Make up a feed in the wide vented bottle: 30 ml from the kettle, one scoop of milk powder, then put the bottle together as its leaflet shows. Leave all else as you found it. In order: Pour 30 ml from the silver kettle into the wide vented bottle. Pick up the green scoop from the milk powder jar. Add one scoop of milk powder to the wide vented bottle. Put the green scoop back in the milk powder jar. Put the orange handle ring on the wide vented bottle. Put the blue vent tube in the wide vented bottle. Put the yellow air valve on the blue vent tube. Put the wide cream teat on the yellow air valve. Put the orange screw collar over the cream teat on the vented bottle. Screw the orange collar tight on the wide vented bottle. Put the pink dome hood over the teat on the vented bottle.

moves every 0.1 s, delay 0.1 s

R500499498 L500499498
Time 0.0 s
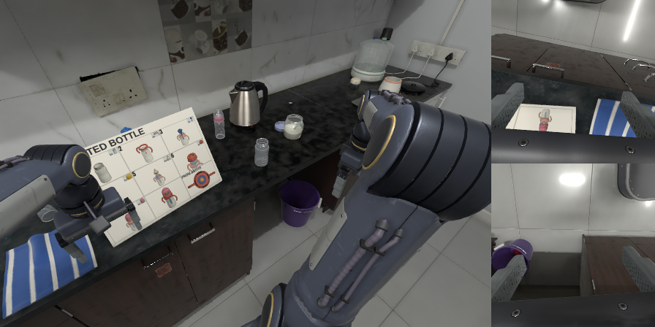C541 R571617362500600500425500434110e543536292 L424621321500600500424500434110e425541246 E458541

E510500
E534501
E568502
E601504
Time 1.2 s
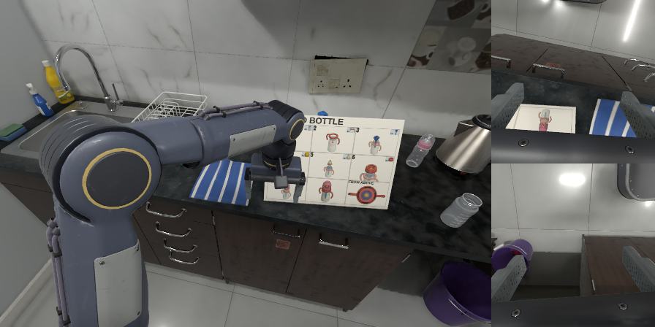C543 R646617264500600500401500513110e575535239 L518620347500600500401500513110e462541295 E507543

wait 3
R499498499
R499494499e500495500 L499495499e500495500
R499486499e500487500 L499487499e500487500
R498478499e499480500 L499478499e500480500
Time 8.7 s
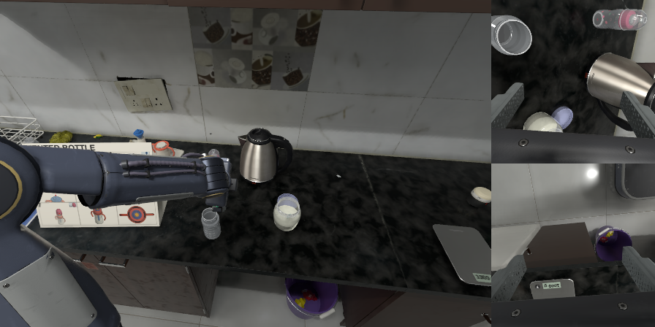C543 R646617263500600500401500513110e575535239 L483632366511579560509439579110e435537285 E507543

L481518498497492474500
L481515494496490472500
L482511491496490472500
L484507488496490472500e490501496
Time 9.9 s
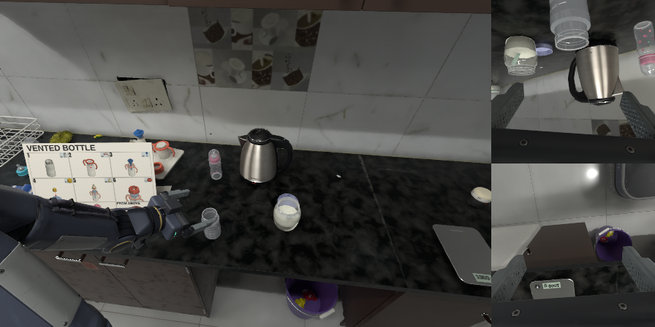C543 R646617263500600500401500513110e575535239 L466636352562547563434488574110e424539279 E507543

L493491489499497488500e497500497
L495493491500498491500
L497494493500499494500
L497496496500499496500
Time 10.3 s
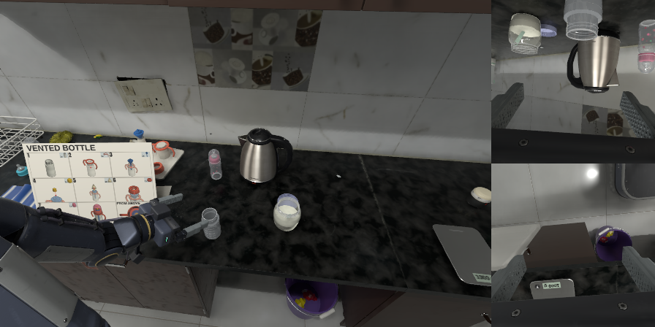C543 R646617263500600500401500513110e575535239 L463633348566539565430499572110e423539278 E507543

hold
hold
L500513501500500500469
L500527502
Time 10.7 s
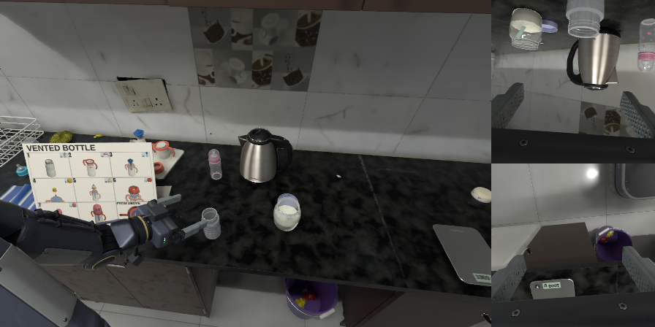C543 R646617264500600500401500513110e575535239 L463635348566538565430500571110e423540282 E507543

L500540504
L500547505
L500553505
L501551504
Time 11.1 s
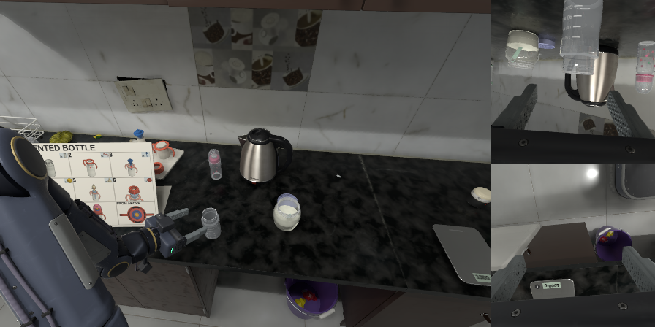C543 R646617263500600500401500513110e575535238 L463654350566538565430500571079e421554307 E507543

L500539503
L500526501
L500512500
L500504499500500500500
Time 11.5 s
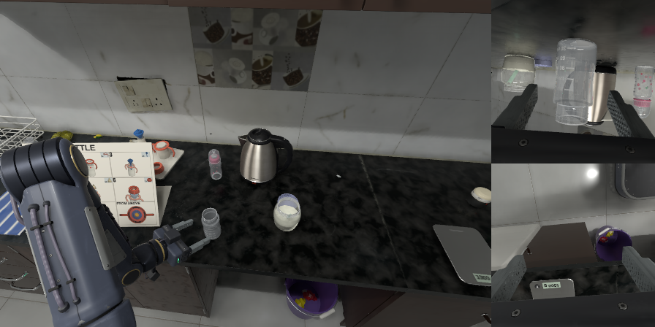C543 R646617263500600500401500513110e575535238 L464666351566537565430500571079e419567319 E507543

hold
hold
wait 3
L499498498
hold
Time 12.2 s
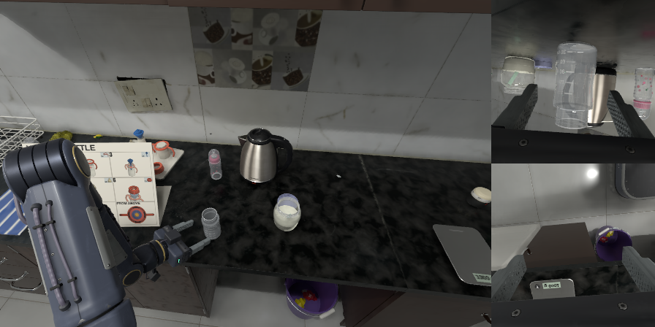C543 R646617263500600500401500513110e575535238 L464666351566537565430500571079e419567319 E507543

hold
L500500499
hold
L502501502e505502504
L507503507
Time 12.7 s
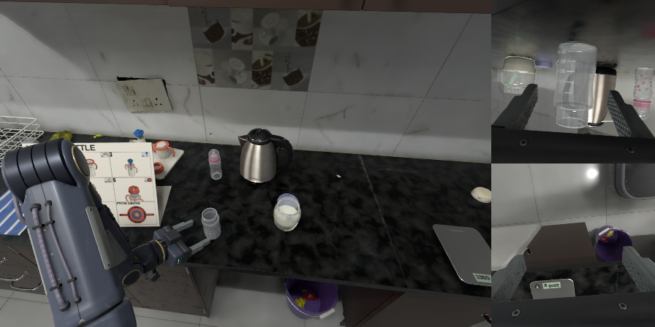C543 R646617263500600500401500513110e575535238 L464667351566537565430500571079e420567319 E507543

L512506513
L516509518
L516509518
L513507514
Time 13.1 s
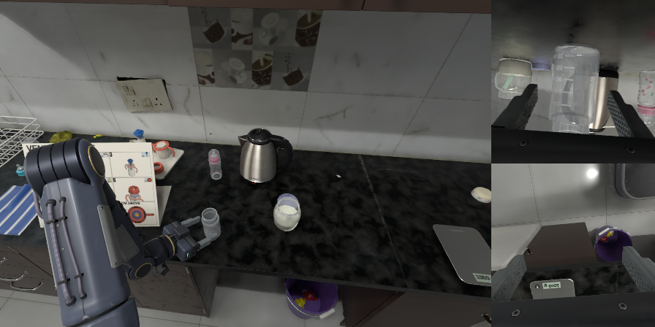C543 R646617263500600500401500513110e575535238 L470670358566537565430500571079e424570324 E507543

L510504508
L506503504
L502501502
hold
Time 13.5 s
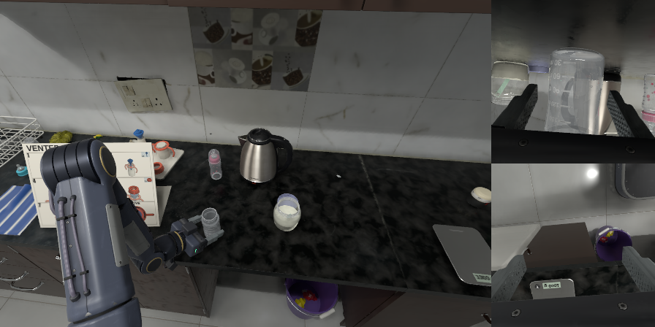C543 R646617263500600500401500513110e575535238 L473672361566538565430500571079e426572326 E507543

hold
L500499499500500500460
L500499499500500500460
L500499499500500500460
hold
L500500499500500500460
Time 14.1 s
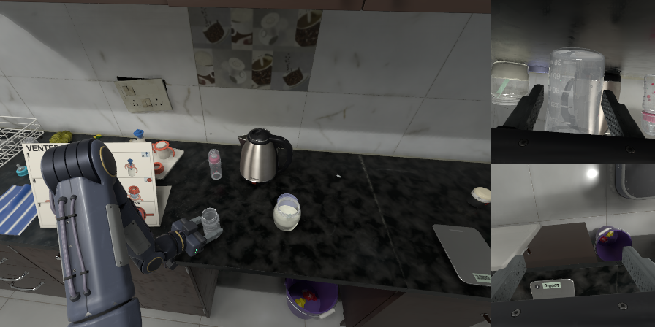C543 R646617263500600500401500513110e575535238 L473672361566538565430500571057e426572326 E507543

L500500499500500500490
L499500499500500500490
L499500499500500500490
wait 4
R490499509502500500460 L500486499
R481499521504501499460 L500471499
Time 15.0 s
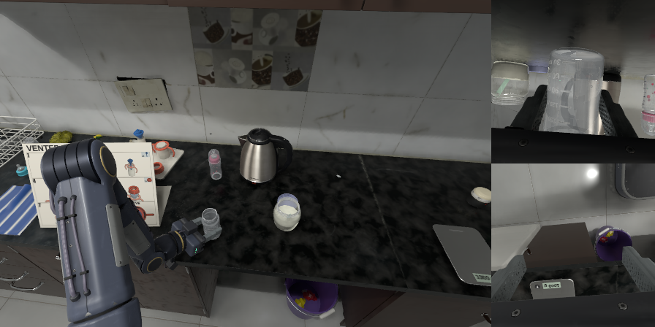C543 R644617265500600501401500513110e574535238 L473670361566538565430500571056e426570324 E507543

R472498532506501499460 L499457499
R467497539507501499500 L499449499
R465497542508501499460 L499448499
R464498542508501499461 L500450499501501499500
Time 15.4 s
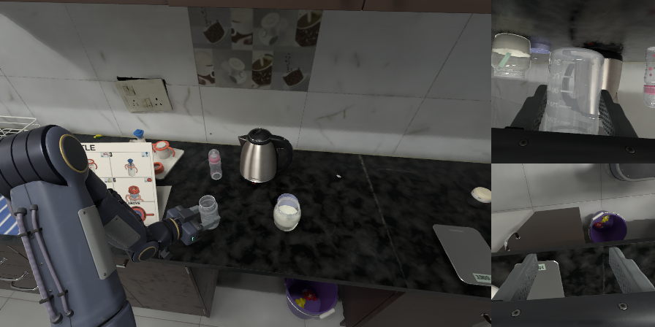C543 R632616281502599510401501515067e569534233 L473650361566538565430500571056e426551307 E507543

R464497542508501499500 L499454498501506499500
R463497542508501499500 L499457497500512500500
R463497542508501499500 L497462496500516500500
R464498542508501499500 L497468495500517500500
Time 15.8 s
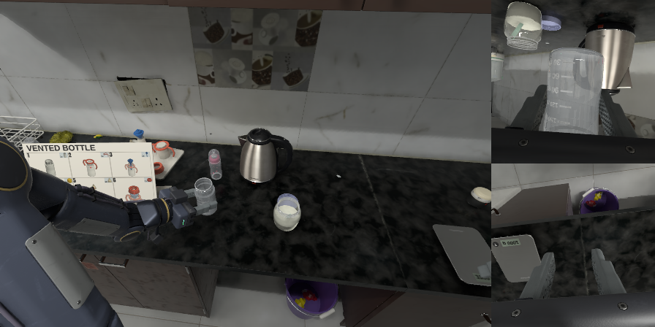C543 R616615300504598521401501517042e567534230 L473632360575537555441500581056e424542289 E507543

R464498542508501499500 L497476496500514500500
R464498542508501499500 L498484497500509500500
R465498541508501499500 L499492498500505500500
R465498542508501499500 L500497498
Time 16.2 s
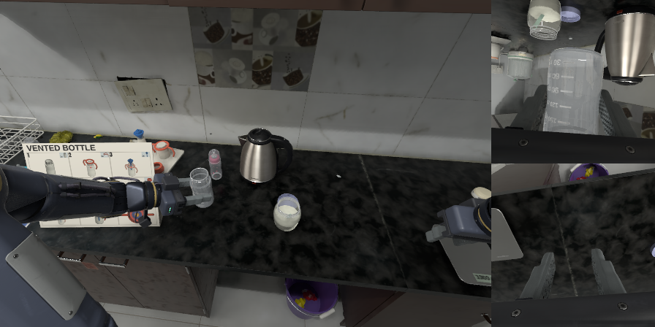C543 R601615318507595531402501518042e570535231 L472624359582538543454500589056e424541285 E507543

R465498541507501499500
R464497541507501499500
R464496541508501499500 L500499499
R464496542509501499500
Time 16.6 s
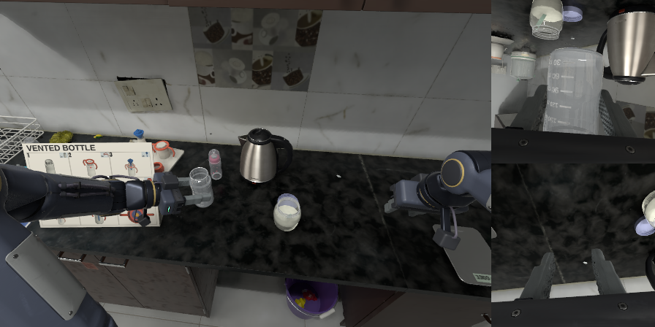C543 R586614337509591541402501520042e578536238 L472624359582538543454500589056e424541285 E507543

R465496542508501499500
R465497542508501499500
R465497542508502499500
R465496541508502499500
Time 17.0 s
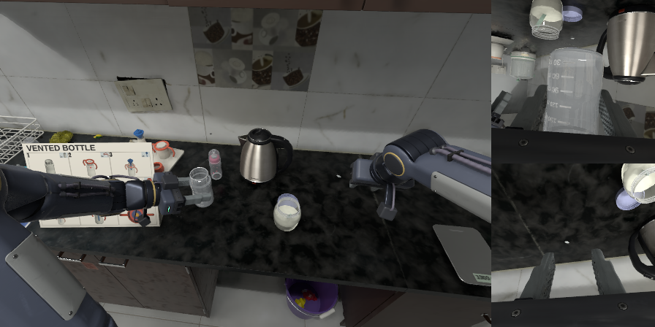C543 R571613355512586550402501522042e586539254 L472624359582538543454500589056e424541285 E507543

R472496532506501499500e507510536
R481497520505500500500e504508524
R492498508503500500500
R498499501
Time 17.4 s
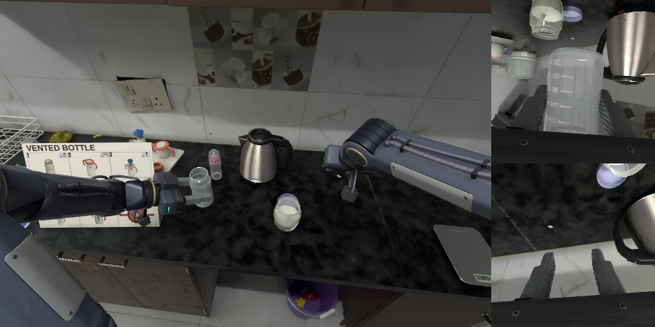C543 R562611365513582556403500523042e588542264 L472624358582538543454500589056e424541285 E507543

hold
hold
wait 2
R501499498
hold
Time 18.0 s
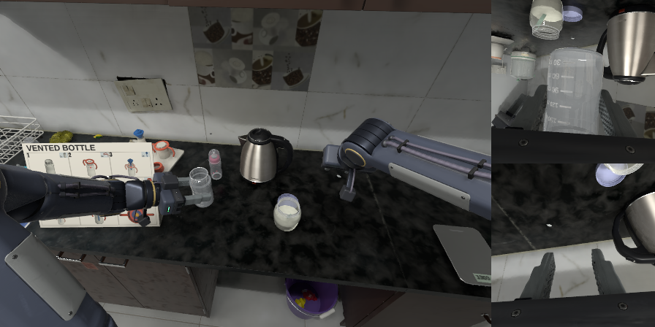C543 R563612365513582556403500523042e588542264 L472624359582538543454500589056e424541285 E507543

R501499498
hold
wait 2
R499499499
R496501499500499501500
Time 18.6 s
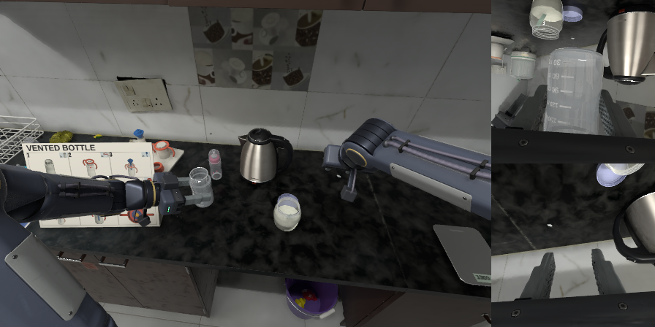C543 R563611365513582556403500523042e588542264 L472624359582538543454500589056e424541285 E507543

R489504500499496503500
R482507502498494506500e499501506
R475508503498491508500e497501508
R468509504499489510500e497502510
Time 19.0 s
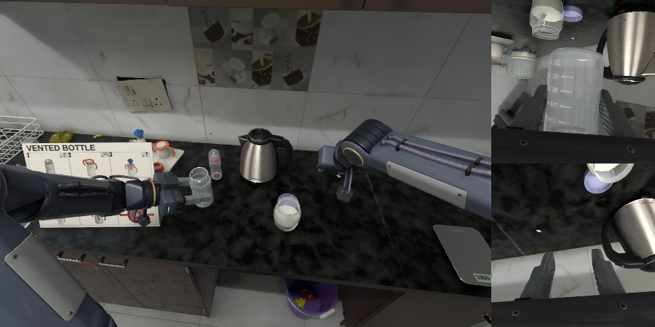C543 R556614366502584555401493514042e588543267 L472624359582538543454500589056e424541285 E507543

R462509505500488512500e498503512
R458507507502487513500e497503514
R455505509503487514500e495503516
R453503511505488515500e493504518
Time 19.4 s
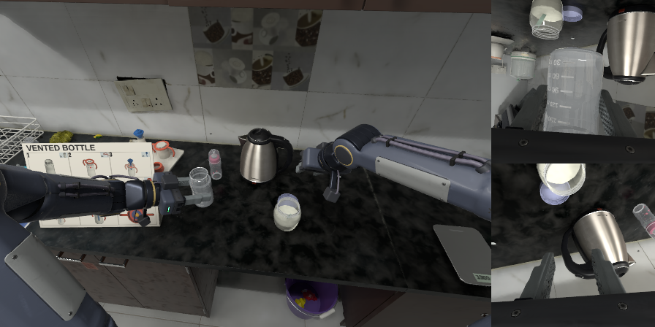C543 R538618370476581554403475496042e586544273 L472624359582538543454500589056e424541285 E507543

R455499515507490515500e492505519
R459497518510492515500e491505520
R464496522512495513500e489505520
R472495526513500511500e487505521
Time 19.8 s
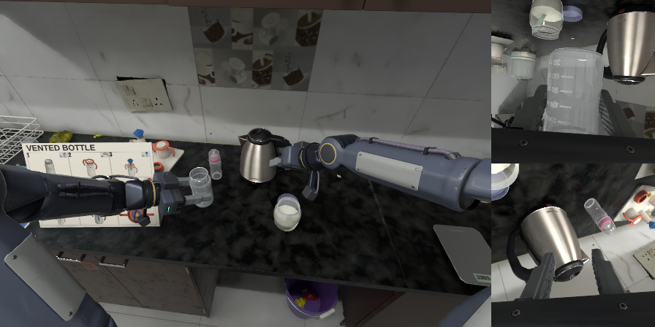C543 R522618376456568559411459482042e583545278 L472624359582538543454500589056e424541285 E507543

R480496529513504508500e485505520
R490499530513507504500e483505519
R499503529513510500500e481505519
R508507527512512496500e481505517
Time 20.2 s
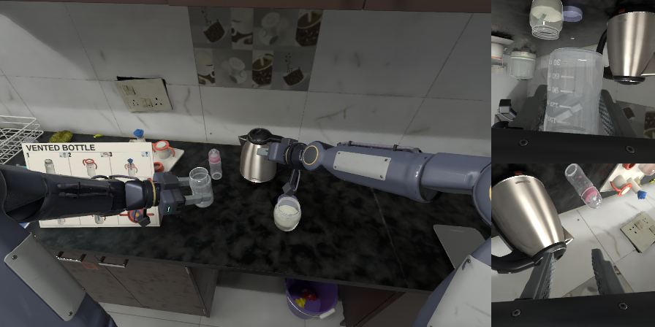C543 R515617391456550575413455480042e575548289 L472624358582538543454500589056e424541284 E507543

R516512525509515492500e479505517
R520514520507516490500e479505515
R524516515505516488500e479504513
R527518509503515487500e479504512
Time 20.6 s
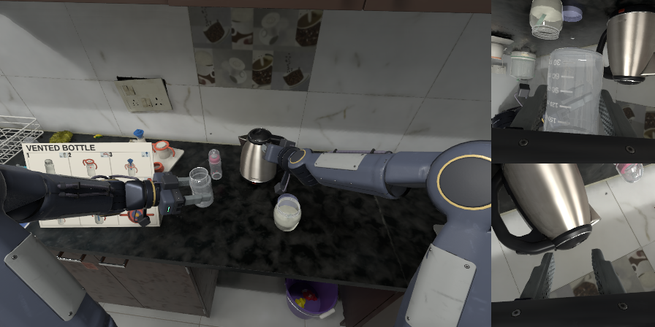C543 R523623400481546587405470496042e567550295 L472624358582538543454500589056e424541284 E507543

R527517505500514486500e481504509
R525515500498513486500e482504508
R523513497498512487500e484503506
R519511496498510489500
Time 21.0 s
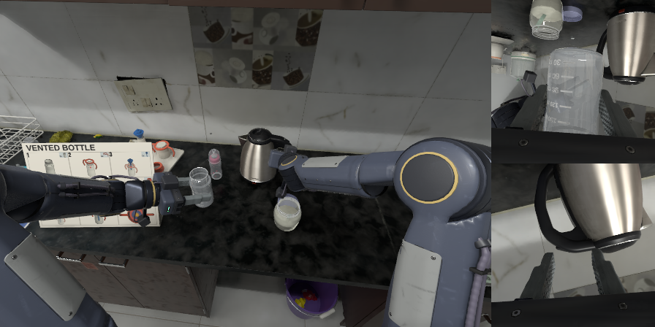C543 R534630401508549587402489515042e559551298 L472624358582538543454500589056e424541284 E507543

R516509496498507491500
R512506496498505494500
R507503496498504496500
R504501497
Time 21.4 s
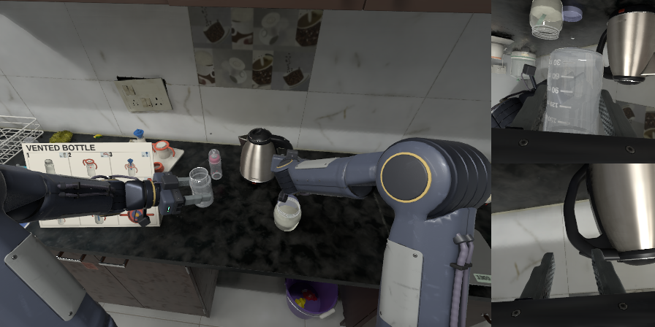C543 R539633400520550584403500523042e555551299 L472624358582538543454500589056e424541284 E507543

hold
hold
R500499499
R500499500
R501504507
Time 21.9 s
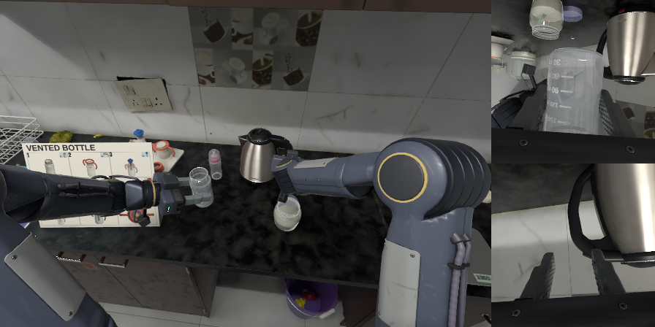C543 R539634400521550584403500524042e555552299 L472624358582538543454500589056e424541284 E507543

R503510516
R506516527
R508519533
R508522536
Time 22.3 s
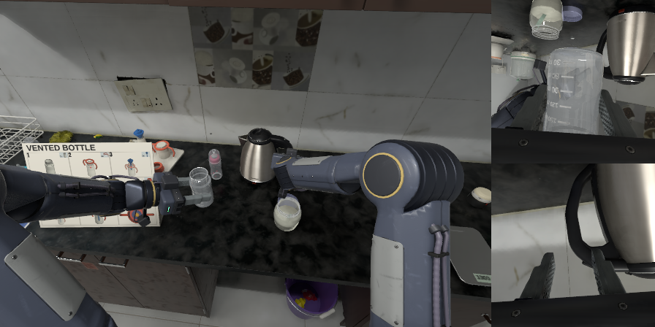C543 R541640410521550584403500524042e554559307 L472624358582538543454500589056e424541284 E507543

R508521537
R507518532
R506514525
R505511520502499500500
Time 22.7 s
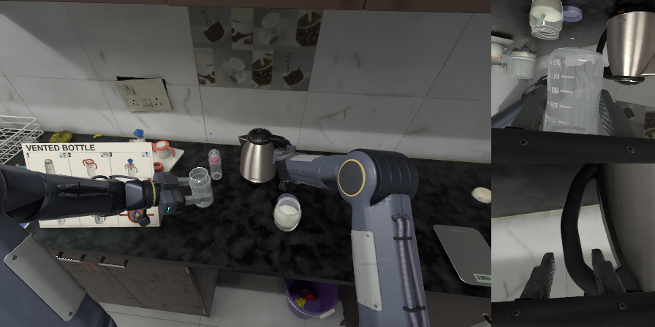C543 R544648424521550584403500524042e552571316 L472624358582538543454500589056e424540284 E507543

R505508516504499500500
R505504513507500499500
R503500510510500498500
R502498508513500497500
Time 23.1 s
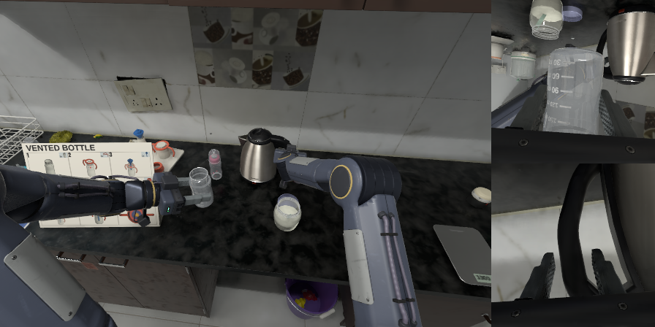C543 R546651431521542588403500523042e552578320 L472624358582538543454500589056e424540284 E507543

R502497507513500497500
R501497505511500498500
R501498503508500499500
R501498501505500499500
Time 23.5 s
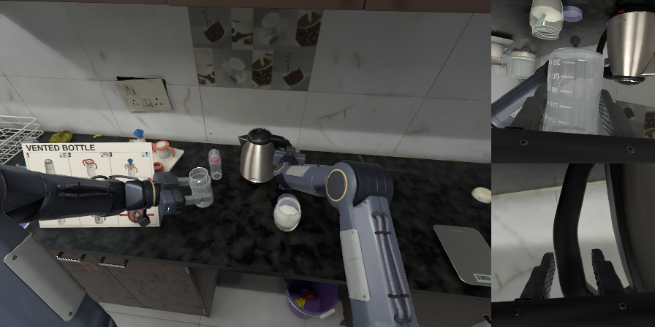C543 R546650434522527594403499523042e552583322 L472624358582538543454500589056e424541284 E507543

hold
hold
R501499499500500500460
hold
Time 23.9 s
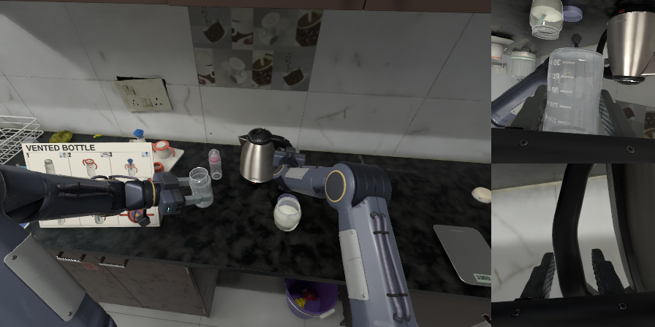C543 R546650434522525594403500523042e552583322 L472624358582538543454500589056e424540284 E507543

hold
hold
hold
hold
